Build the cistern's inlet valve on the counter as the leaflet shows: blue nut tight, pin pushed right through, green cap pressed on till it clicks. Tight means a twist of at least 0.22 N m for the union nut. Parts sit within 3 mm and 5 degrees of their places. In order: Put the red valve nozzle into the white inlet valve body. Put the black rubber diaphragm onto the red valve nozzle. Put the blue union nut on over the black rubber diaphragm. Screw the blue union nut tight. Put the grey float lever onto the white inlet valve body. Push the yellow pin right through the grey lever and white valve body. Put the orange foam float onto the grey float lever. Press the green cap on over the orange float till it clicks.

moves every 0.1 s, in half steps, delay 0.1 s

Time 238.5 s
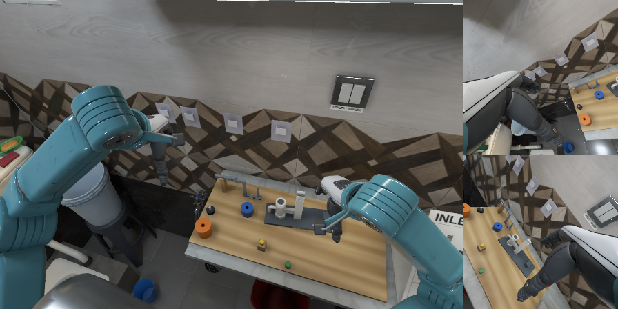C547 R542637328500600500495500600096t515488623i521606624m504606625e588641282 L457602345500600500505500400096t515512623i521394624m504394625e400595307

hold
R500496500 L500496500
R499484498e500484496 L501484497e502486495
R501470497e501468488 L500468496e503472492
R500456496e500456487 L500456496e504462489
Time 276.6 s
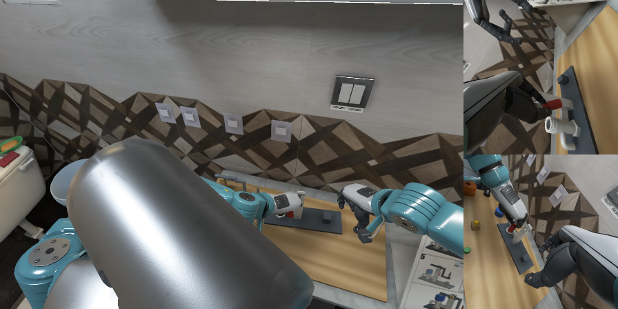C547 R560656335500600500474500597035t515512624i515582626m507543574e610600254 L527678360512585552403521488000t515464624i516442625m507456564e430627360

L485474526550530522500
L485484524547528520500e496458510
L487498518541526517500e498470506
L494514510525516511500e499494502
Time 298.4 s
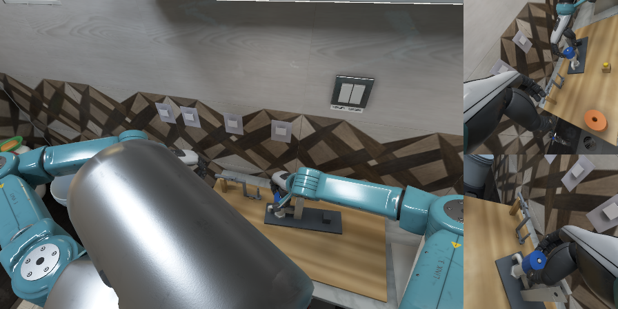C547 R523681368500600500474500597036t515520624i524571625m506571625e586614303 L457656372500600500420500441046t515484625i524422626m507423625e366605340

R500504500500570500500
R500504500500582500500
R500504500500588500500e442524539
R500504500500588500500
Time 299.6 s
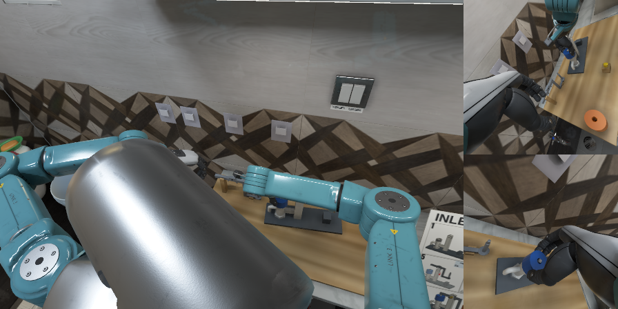C547 R523681368500600500578500562036t515520624i524570625m506571625e565622315 L457656372500600500420500441046t515484625i524422626m507423625e366605340

Rt504519496
hold
hold
R500500500
hold
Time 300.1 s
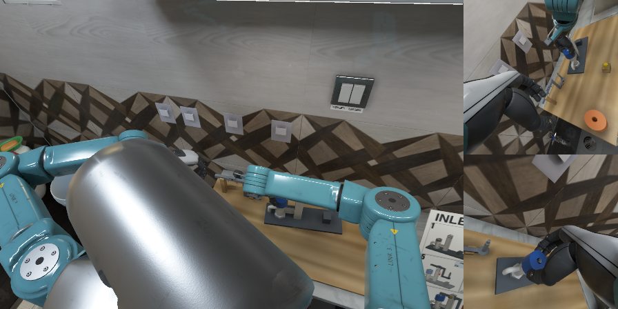C547 R523681368500600500578500562036t516519624i524571625m506571625e565622315 L457656372500600500420500441046t515484625i524422626m507423625e366605340

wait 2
Rm499492497
R500502500t501509499i499496499m500496499
R500504500498498499500t500499500i500501500m501500500
R500504500499490502500m501501500
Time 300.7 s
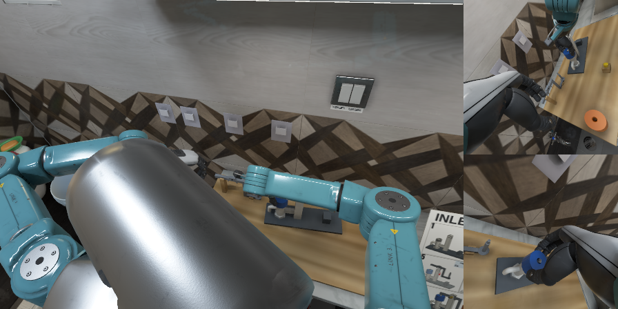C547 R523681368501600499578500563038t516518624i524571625m506571625e565622315 L457656372500600500420500441046t515484625i524422626m507423625e366605340

R500504500498476506500t500499500i500502500m500502500
R500504503492452509500t500498500i500502500m500502500
R500504503485430511500t500497500i500503500m500503500
R500502503479410511500t499493500i500508500m500508500e554476472
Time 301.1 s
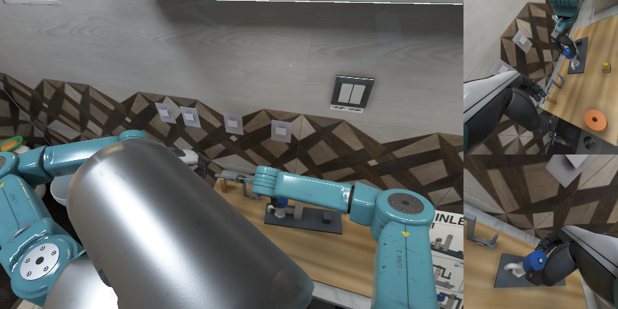C547 R523682368496600493554508584043t516516624i524574625m507574625e573621312 L457656372500600500420500441046t515484625i524422626m507423625e366605340

R499500504475396510500t499496500i500507500m500507500
R498500506473394506500
R495500506476394503500
R495500503484394500500
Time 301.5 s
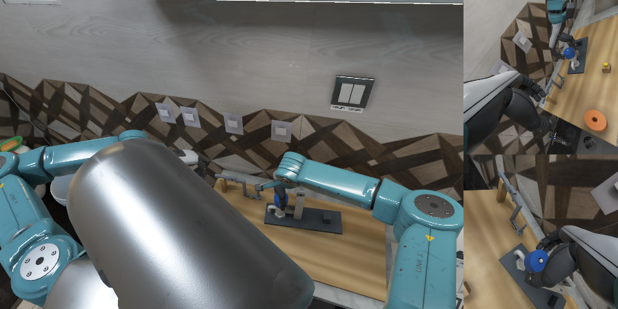C547 R523683368504597475490525596054t515512624i524581625m507581625e578617309 L457656372500600500420500441046t515484625i524422626m507423625e366605340

R496500499496392499500e495494506
R497500497500390500500t500501500
R497498497500390500500
R497500495500390500500
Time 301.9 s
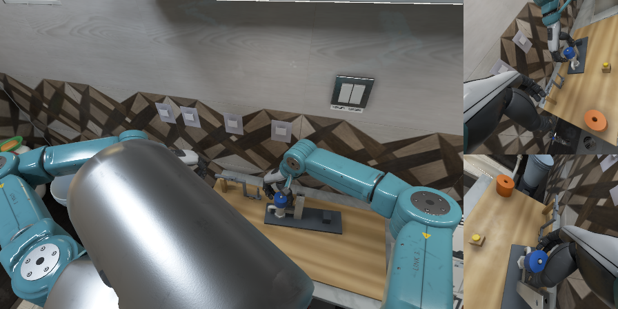C547 R523682368525596484419529551053t515513624i524581625m507581625e575617311 L457656372499600500420500441046t515484625i524422626m507423625e366605340

R498502493500390500500
R500500494500390500500
R501500496500390500500e456500523
R501500496500390500500
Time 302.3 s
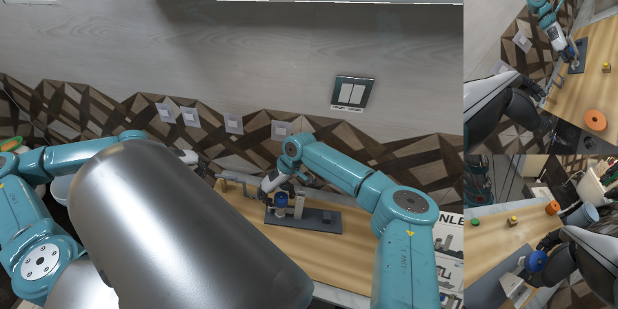C547 R523682368528596504405529486053t515513624i524581625m507581625e570619313 L457656372499600500420500441046t515484625i524422626m507423625e366605340

R502500494501390498500
R504502495500390500500
R505500497500390500500e460488518
R505500497501390498500
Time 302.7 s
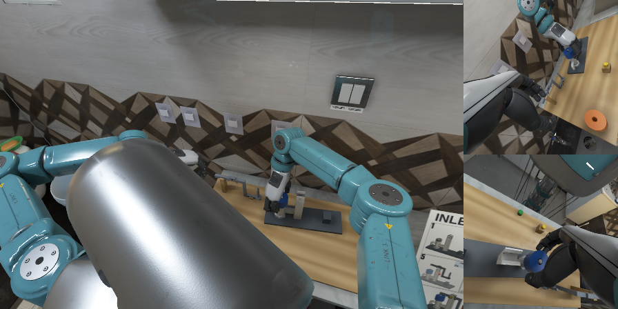C547 R523683368513596525453528417053t515513624i524581625m507581625e559618318 L457656372499600500420500441046t515484625i524422626m507423625e366605340

R506500500501392498500
R504500501500404500500
R504500501500420500500
R502500501500440500500e496486505
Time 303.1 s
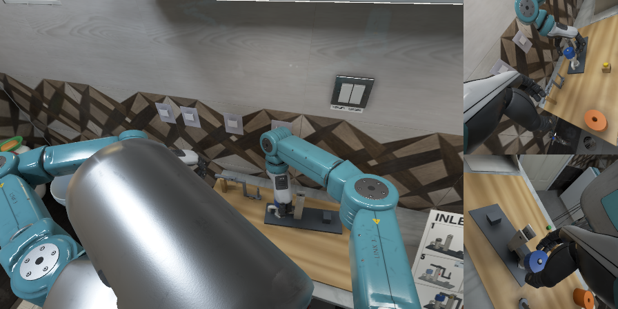C547 R523683368494596528518529406053t515513624i524581625m507581625e556617320 L457656372500600500420500441046t515484625i524422626m507423625e366605340

R502500501500460500500
R502500501501480498500
hold
hold
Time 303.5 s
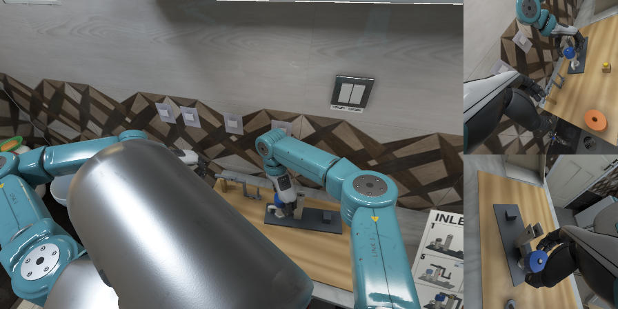C547 R523683368489596527536529411053t515513624i524581625m507581625e555615320 L457656372500600500420500441046t515484625i524422626m507423625e366605340

Rt500502500i499498500m500498500
R500500500500502500500t500508500i499492500m500492500
R498500499500506500500t500503500i500495500m500495500
R498500499500514500500t500505500i500498500m500498500
R498500499500538500500t500509499i500497500m500498499
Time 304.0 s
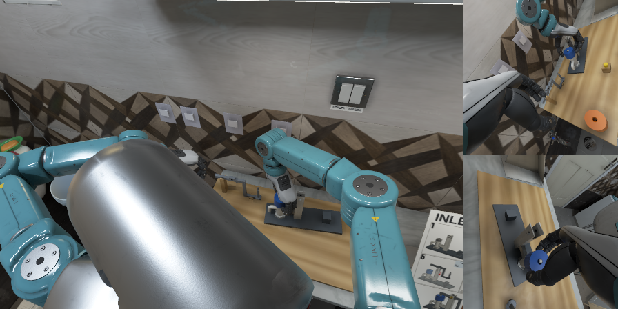C547 R523683368490596528533529410044t515517624i524575625m507576625e555615320 L457656372500600500420500441046t515484625i524422626m507423625e366605340

R497500500500566500500t501514498i499495499m500495498
R497500500499590502500
R496500499500606500500t502513498i499493499m500494499e518508492
R496500499500612500500
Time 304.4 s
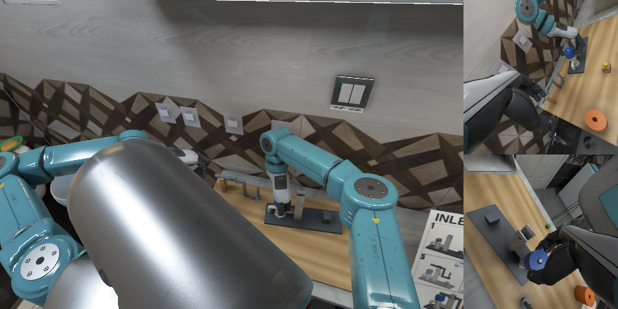C547 R523683368505596529483529406040t514520624i524575625m507575624e557617319 L457656372500600500420500441046t515484625i524422626m507423625e366605340

R496500502500614500500
R497500503502614501500t503513498e544508483
R497500503502614501500
R499500504500614500500
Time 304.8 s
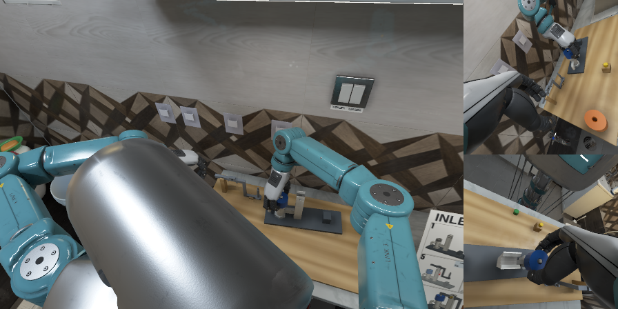C547 R523683368525596515419529450040t514520624i524574625m507575625e565619316 L457656372500600500420500441046t515484625i524422626m507423625e366605340

R500500506500614500500e547496477
R500500506500614500500
R502500504503614500500
R505500504503614500500e534482482
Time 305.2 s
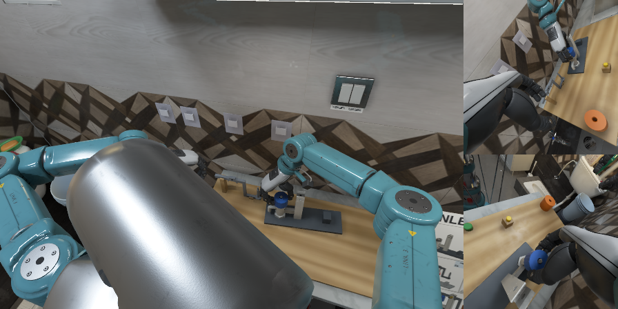C547 R523683368528596491408529527040t514520624i524574625m507575625e574618311 L457656372500600500420500441046t515484625i524422626m507423625e366605340

R505500504500614500500
R506500502500614500500
R504500501500614500500
R504502501500614500500
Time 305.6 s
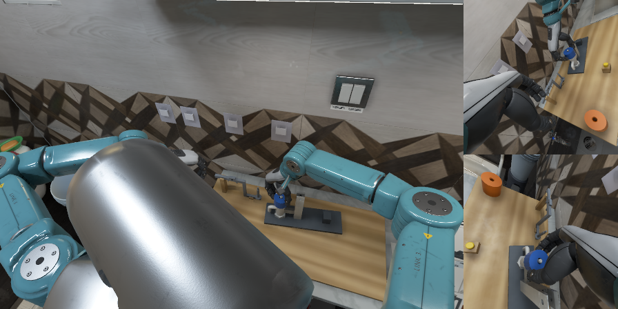C547 R523683368512596474459529587040t515520624i524575625m507575625e578616309 L457656372500600500420500441046t515484625i524422626m507423625e366605340

R506502500498614499500e485498511
R504500498498614499500
R504500498498612499500
R503500497500600500500
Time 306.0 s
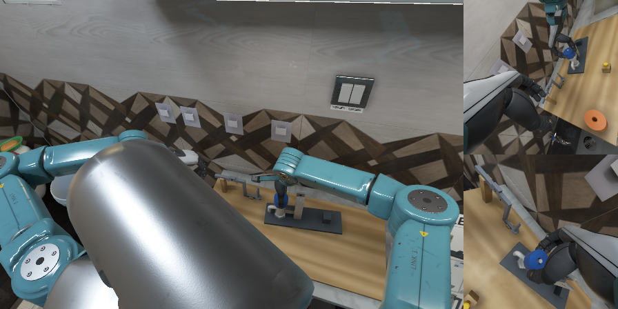C547 R523683368491596472528529591040t515520624i524575625m507575625e575616311 L457656372500600500420500441046t515484625i524422626m507423625e366605340

R503500497500584500500e471506515
R501500498498560499500
R501500498498540499500
R501500498500520500500
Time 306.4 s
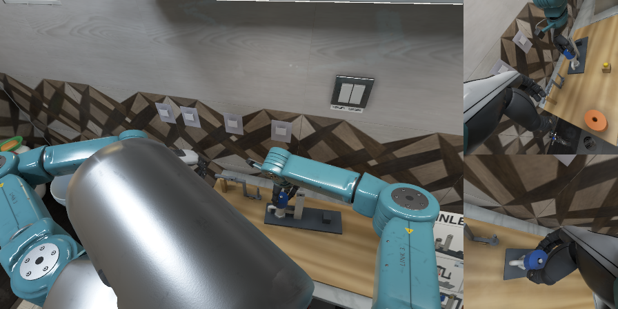C547 R523683368477596483578529556040t515520624i524575625m507575625e569618314 L457656372500600500420500441046t515484625i524422626m507423625e366605340

hold
R500500500
hold
Rt501510498i500495499m500496499
R500500500497500500500t500503500i500498500m500499500
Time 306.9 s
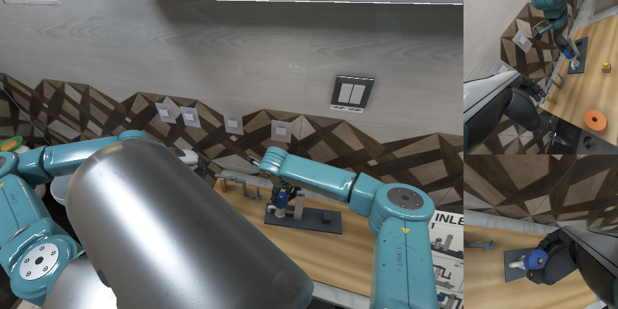C547 R523683368476596485581528552040t515520624i524575625m507575625e569618314 L457656372500600500420500441046t515484625i524422626m507423625e366605340

R500500500497498500500t500499500i500501500m500501500
R502500501500490500500t500499500i500502500m500502500
R502500501502476501500t500498500i500502500m500502500
R500500503502452501500t500498500i500503500m500503500
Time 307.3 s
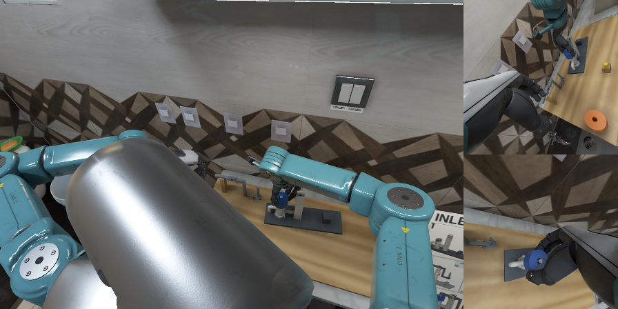C547 R523683368477596482576529558044t515518625i524576625m507576625e570618314 L457656372500600500420500441046t515484625i524422626m507423625e366605340

R499500504500428500500t500494500i500505500m500505500
R496500505500406500500i500504500m500504500e528486487
R493500502499394502500
R492500501499390502500t500499500
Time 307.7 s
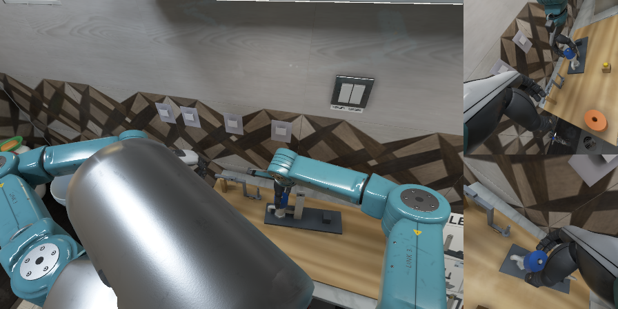C547 R523683369493596472526529592054t515512625i524581625m507581625e575616311 L457656372500600500420500441046t515484625i524422626m507423625e366605340

R494500500500388500500e518494489
R496500499500388500500
R496500499500388500500
R494500498500388500500
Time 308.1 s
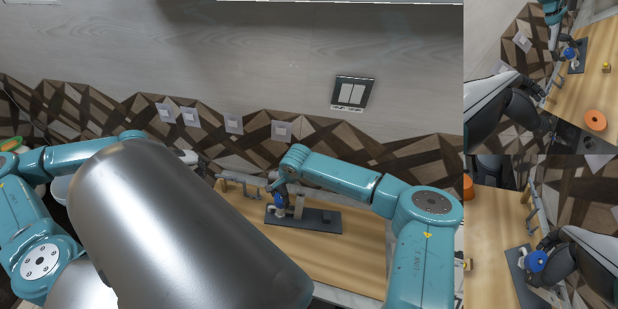C547 R523683368516595475450530581054t515512625i524581625m507581625e577616310 L457656372500600500420500441046t515484625i524422626m507423625e366605340

R495500496502388501500
R497500495500388500500
R498500493500386500500e469506518
R498500493500386500500
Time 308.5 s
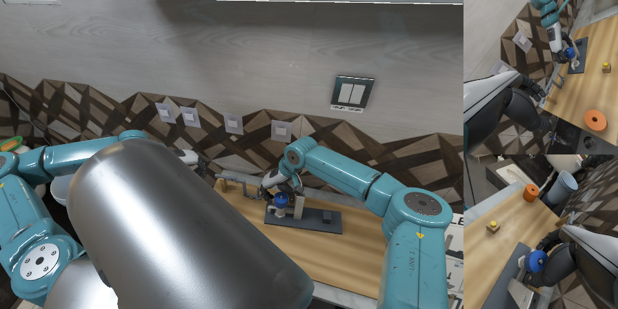C547 R523683368529596495406529518054t515512625i524581625m507581625e572618312 L457656372499600500420500441046t515484625i524422626m507423625e366605340

R500500494500388500500
R502502494500388500500
R504500495500388500500e455492524
R504500495501388498500
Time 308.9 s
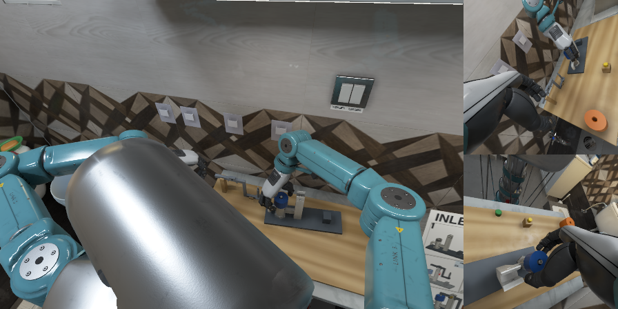C547 R523683367523596517423528443054t515512625i524581625m507581625e563619317 L457656372499600500420500441046t515484625i524422626m507423625e366605340

R505500497501388498500
R505500497500388497500
R507500498501390498500
R506500500500402500500e483484507
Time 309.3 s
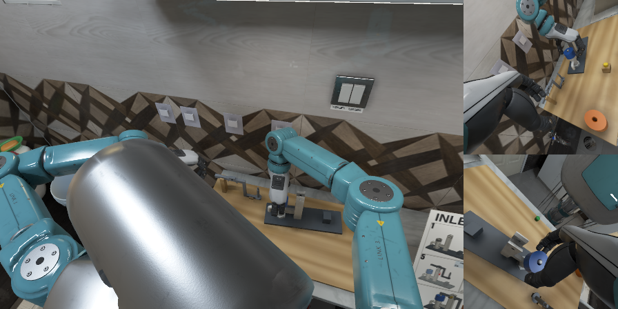C547 R523683367503596529490529405054t515512625i524581625m507581625e557617319 L457656372500600500420500441046t515484625i524422626m507423625e366605340

R504500501498418499500
R503498503500442500500
R500500503500462500500
R502500501500482500500
